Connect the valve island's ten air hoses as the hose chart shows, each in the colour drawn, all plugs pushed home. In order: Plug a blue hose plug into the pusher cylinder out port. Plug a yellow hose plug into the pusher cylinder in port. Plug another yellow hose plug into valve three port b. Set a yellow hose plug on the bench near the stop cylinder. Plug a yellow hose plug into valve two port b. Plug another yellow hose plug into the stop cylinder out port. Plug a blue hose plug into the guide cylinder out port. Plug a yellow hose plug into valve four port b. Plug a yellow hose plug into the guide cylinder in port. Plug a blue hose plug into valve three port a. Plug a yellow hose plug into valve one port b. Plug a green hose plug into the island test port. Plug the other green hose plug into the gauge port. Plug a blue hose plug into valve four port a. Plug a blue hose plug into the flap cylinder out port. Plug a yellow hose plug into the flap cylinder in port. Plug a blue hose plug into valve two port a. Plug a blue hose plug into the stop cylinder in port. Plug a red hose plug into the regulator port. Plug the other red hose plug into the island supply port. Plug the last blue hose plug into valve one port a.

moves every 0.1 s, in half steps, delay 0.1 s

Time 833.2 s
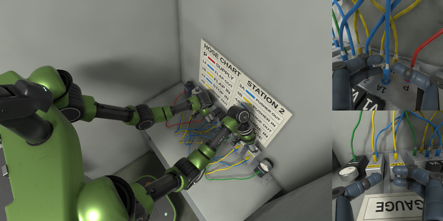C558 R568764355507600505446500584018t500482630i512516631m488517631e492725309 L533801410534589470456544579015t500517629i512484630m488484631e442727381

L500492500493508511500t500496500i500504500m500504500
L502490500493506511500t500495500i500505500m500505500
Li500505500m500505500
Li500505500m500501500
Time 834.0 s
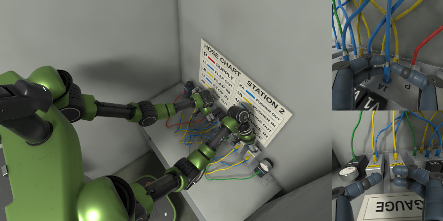C558 R568764355507600505446500584018t500482630i512516631m488517631e492725309 L534800410528590466456544579006t500512629i512489630m488488631e447723383

Lt500484488
Lm500514492
hold
hold
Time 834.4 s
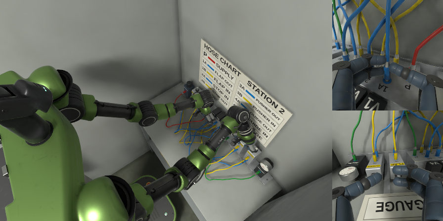C558 R568764355507600505446500584018t500482630i512516631m488517631e492725309 L534800410528590466456544579005t500511627i512489630m488489630e447723383

hold
hold
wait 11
L496496500500502500500
L496496500500504500500
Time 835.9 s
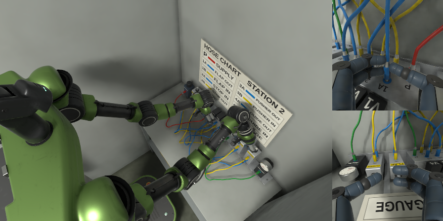C558 R568764355507600505446500584018t500482630i512516631m488517631e492725309 L534800410528590465456544579005t500511627i512489630m488489630e447723383

L498496500
L502496502
L504496503
L507496505500500500500
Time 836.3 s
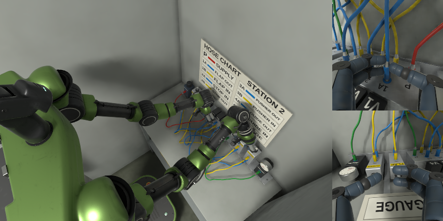C558 R568764355507600505446500584018t500482630i512516631m488517631e492725309 L534800410527590465458544579004t500510627i512489630m488489630e448722384

hold
L507496505
L507496507
L509494507
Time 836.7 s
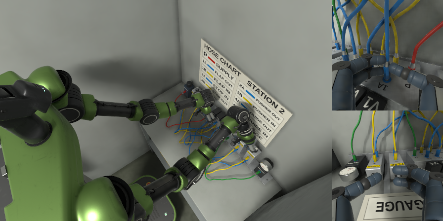C558 R568764355507600505446500584018t500482630i512516631m488517631e492725309 L534800410526590465457544579004t500510627i512489630m488488631e449720384

L509494507
L511494509
hold
hold
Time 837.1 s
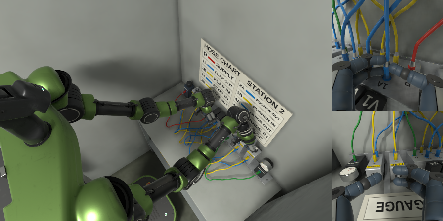C558 R568764355507600505446500584018t500482630i512516631m488517631e492725309 L535800411526590465457544579004t500510627i512489630m488488631e450719385

hold
hold
hold
L506496503
L504496501
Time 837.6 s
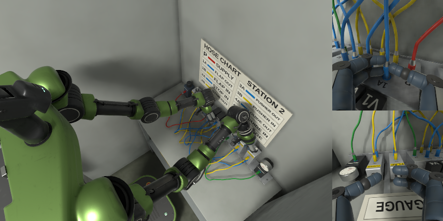C558 R568764355507600505446500584018t500482630i512516631m488517631e492725309 L535800411526590465457544579004t500510626i512489630m488488631e451718385

L500496500
L498496498
L496496497
hold
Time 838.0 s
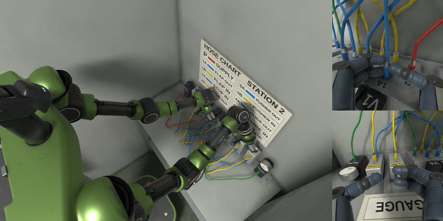C558 R568764355507600505446500584018t500482630i512516631m488517631e492725309 L535800411527590465457544579004t500510626i512489630m488488631e450719385

L496498497
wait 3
Lt500486491
Lt500490495i500509495m500510494
L498498498t500499500i500501499m500502498
Lt500506502i500495500m500496499
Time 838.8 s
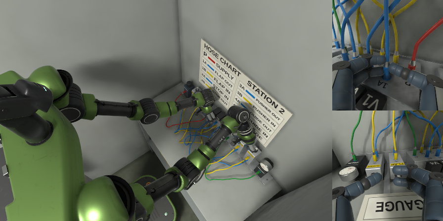C558 R568764355507600505446500584018t500482630i512516631m488517631e492725309 L535800411527590465458544579004t500510627i512489630m488488631e450720384

Lt500507502i500495500m500496499
Lt500507502i500495500
L496494500i500498500
L490484501t500501500
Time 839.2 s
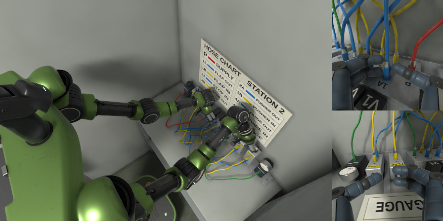C558 R568764355507600505446500584018t500482630i512516631m488517631e492725309 L535800411527590465457544579015t500517629i512484630m488484630e450719385

L482472504502500498500t500499500
L474458505503500496500
L471452508503500494500
L478464505
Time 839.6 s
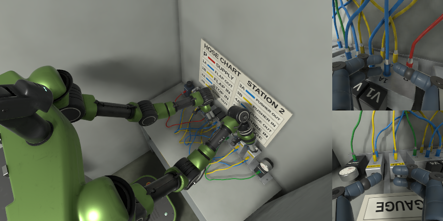C558 R568764355507600505446500584018t500482630i512516631m488517631e492725309 L533796412528590466458543580017t500517629i512484630m488484630e446724383

hold
hold
hold
hold
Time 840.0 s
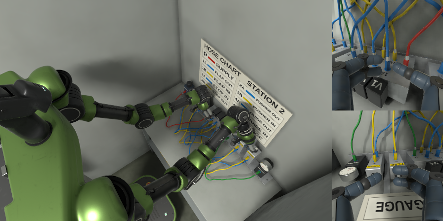C558 R568764355507600505446500584018t500482630i512516631m488517631e492725309 L531792412530589466459544580016t500517629i512484630m488484630e442727383

R491496493i500501500m500501500 L492488497502500500500
R484492486502500498500t500497500i500504500m500504500 L482474498504500500500t500501500
R477488475503500496500 L469458498506498499500
R471486465503500494500t500497500i500504500 L459448497508498499500t500502500i500498500m500498500
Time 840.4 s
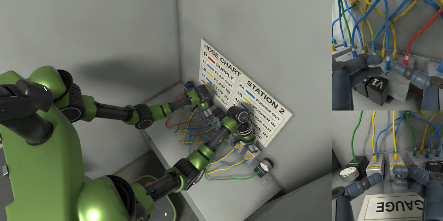C558 R567764354508600506446500584021t500481630i512518631m488518631e490728307 L529789413530590468459543581017t500517629i512484630m488484630e439730381

R469484462503500494500t500494500i500506500m500506500 L451446498510496499500
R469484462503500494500t500496500i500504500m500504500 L446448501510496501500t500504500i500495500m500495500
R469484462503500494500t500490500i500510500m500510500 L442454503510496503500t500505500i500495500m500495500
R469486462503500494500t500497500i500503500m500503500 L438460506510496503500
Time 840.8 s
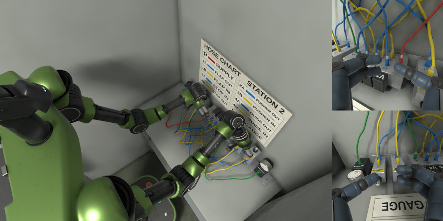C558 R562761348512599508446500584030t500476630i512523631m488523631e485733303 L522781413531591473457538582021t500519629i512482630m488482630e433734379

R469488460503500496500t500490503i500510503m500510503 L435464508510496503500t500510500i500491500m500490500
R469488460503500496500t500495502i500503500m500503500 L431466511510496503500t500504500i500496500m500496500
R470490457503500496500t500489509i500511509m500511509 L429468513511496505500t500511503i500489503m500489503
R470490457503500494500t500493507i500506506m500507506 L429472513511496505500t500504502i500496500m500496500
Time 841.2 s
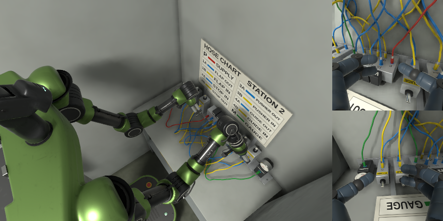C558 R557759341515598510446500584047t500467632i512531632m488531632e480738297 L510774415530593480454532583037t500528629i512474630m488474630e425739376

R472490457503500496500t500489511i500513513m500513513 L429476513511496505500t500511508i500489508m500489508
R475492459503500496500t500497504i500504505m500504505 L429480513511496505500t500507507i500495505m500495505
R479492462t500491506i500508506m500507506 L427482511509496505500t500510511i500489513m500489513
R482494466501500496500t500497503i500502503m500502503 L429482509507498505500t500504504i500496505m500496505
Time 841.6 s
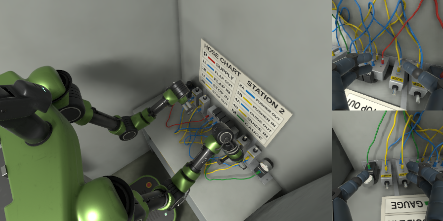C558 R552757334518597512446500584070t500456643i512543644m488543644e474742291 L498769417528595488452525584056t500538636i512464637m488464637e417743374

R487496473t500489503i500510503m500511503 L428484507507498505500t500509506i500493506m500494506
R489498479t500484501i500516501m500517501 L429486509507498505500t500504504i500496504m500496504
Rt500478500i500523500m500523500 L434488506507500505500t500511504i500488504m500488504
Rt500480499i500521499m500521499 L444490503t500501502i500498502m500497502
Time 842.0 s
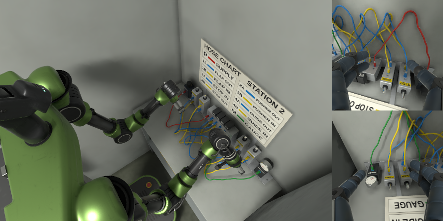C558 R550757329520597513446500584090t500446646i512553647m488553647e471744287 L485767419526596492450520584073t500547644i512456645m488456645e410746371

R498500498 L458492501502500504500t500508500i500492500m500492500
Rt500494500 L468496500t500513500i500486500m500486500
Lt500522500i500477500m500478500
L492498499i500485501m500485501
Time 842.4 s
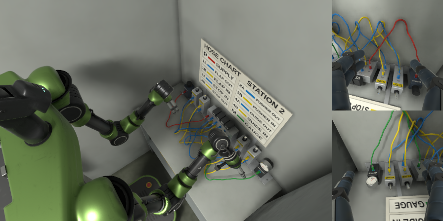C558 R550757328520597513446500584126t500426645i512574646m488574646e471744287 L476765420524597494449518584092t500555646i512446647m488446647e405747370

Lt500511499i500488499m500488499
Lt500505499
hold
hold
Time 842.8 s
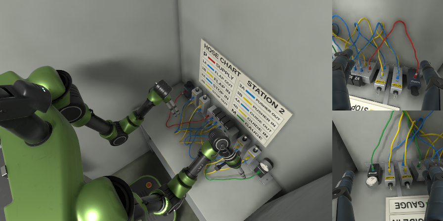C558 R550757328520597513446500584126t500425646i512574646m488574646e471744287 L475765420524597494449517584126t500573645i512427647m488427647e404747369

hold
hold
L500500498
hold
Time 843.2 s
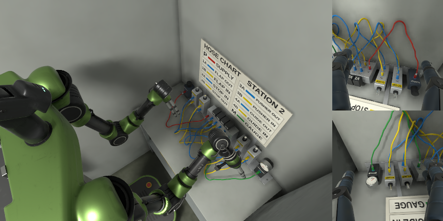C558 R550757328520597513446500584126t500425646i512574646m488574646e471744287 L475765420524597494449517584126t500575645i512426647m488426646e404747369

hold
hold
hold
hold
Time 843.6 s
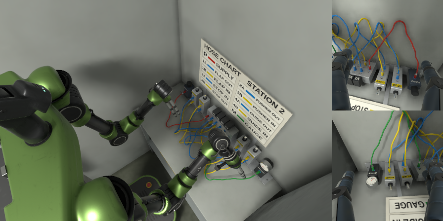C558 R550757328520597513446500584126t500425646i512574646m488574646e471744287 L475765420524597494449517584126t500575645i512426647m488426646e404747369

done
